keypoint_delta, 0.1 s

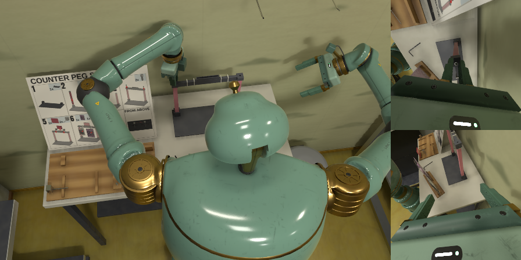R 374 1002 799, -82 57 0, 1 0 100, 110. L -79 1001 801, 0 100 0, 25 0 97, 14. Base. Camera 1232, 0 86 51, 100 0 0

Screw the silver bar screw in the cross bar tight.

R500500500 L500500501493499500507499498 B500500500
